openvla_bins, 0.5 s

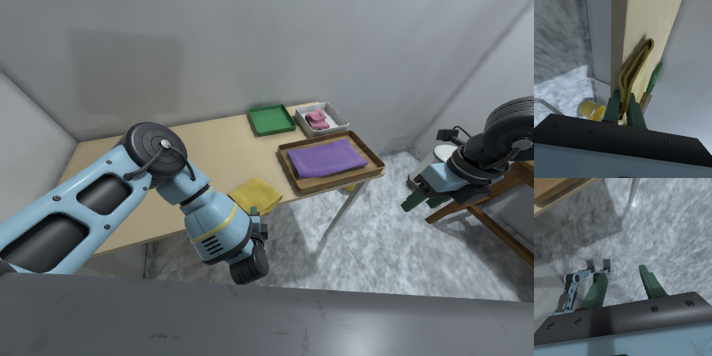R 355 60 412, 0 62 79, 99 -11 9, 55. L -45 117 604, -2 -42 91, -1 -91 -42, 13. Base. Head 3 52. Camera 562, 0 -62 -78

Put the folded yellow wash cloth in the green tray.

128 128 128 128 128 128 129 127 106 108 104 129 129 22 128 128 128 128 128
